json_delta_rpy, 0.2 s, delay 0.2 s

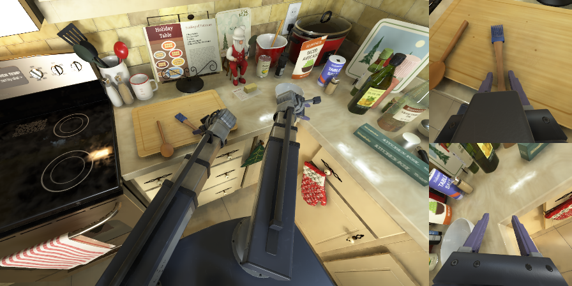R 441 -684 68, 7 -78 -62, -74 37 -56, 52. L 565 -173 35, 60 26 -75, 40 -92 0, 35. Camera 28 -30 668, 55 -23 -80, -39 -92 0

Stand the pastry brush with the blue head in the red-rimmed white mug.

{"left": {"grip": 0.00}}
